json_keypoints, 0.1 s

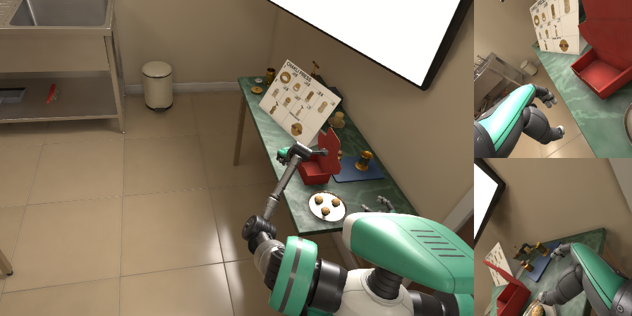R 629 -65 869, 67 72 -19, 73 -68 -1, 76, tips 15 1 124, 23 92 126, 6 92 125, -10 40 66, -22 39 60. L 662 301 894, 0 0 -100, -90 -43 0, 48, tips 15 -16 124, 24 -78 126, 6 -78 125, -10 -40 66, -22 -39 60. Base. Camera -430 274 1920, 71 16 -68, 31 -95 10
{"right": {"points": [549.4, -151.0, 892.0, 594.3, -32.0, 869.1, 664.5, -97.1, 868.6], "thumb": [15.1, 1.5, 124.3], "index": [23.5, 92.3, 125.6], "middle": [6.1, 92.1, 125.3], "ring": [-9.9, 40.2, 66.3], "little": [-21.5, 39.3, 59.9]}, "left": {"points": [662.2, 300.5, 1014.2, 631.5, 286.0, 894.2, 692.4, 315.3, 894.1], "thumb": [15.2, -15.6, 124.4], "index": [23.7, -78.1, 125.6], "middle": [5.8, -78.4, 125.3], "ring": [-9.6, -40.5, 66.1], "little": [-21.5, -39.2, 59.8]}, "base": [0.0, 0.0, 0.000]}

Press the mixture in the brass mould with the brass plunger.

{"right": {"points": [549.6, -150.7, 891.9, 594.2, -31.6, 868.9, 664.8, -97.0, 868.5], "thumb": [15.2, 1.2, 124.3], "index": [23.3, 92.7, 125.1], "middle": [6.1, 92.3, 125.3], "little": [-20.9, 38.9, 59.3]}, "left": {"points": [662.2, 300.9, 1013.5, 631.4, 286.4, 893.6, 692.4, 315.8, 893.4], "thumb": [15.1, -15.7, 124.4], "index": [23.8, -78.2, 125.6], "middle": [5.8, -78.6, 125.4], "ring": [-9.7, -40.7, 66.2], "little": [-20.9, -38.9, 59.3]}, "base": [0.5, 0.0, 0.000]}
